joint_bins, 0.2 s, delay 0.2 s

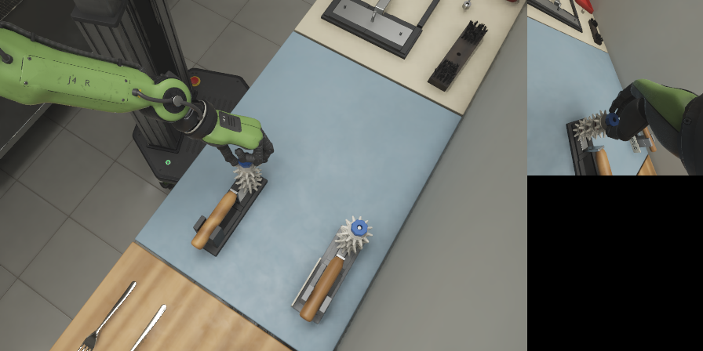R joints -49 72 110 -18 48, 322 -417 152, 12 -21 -97, 94 35 4, 26, tips 15 26 124, 24 66 125, 7 67 125, -10 40 66. Torso joints 944. Base. Camera 438 -731 916, -9 35 -93, 98 22 -1

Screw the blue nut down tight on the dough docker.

143 105 138 79 161 20 128 129 128 128 127 128 128 127 128 128 128 127 128 128 128 128
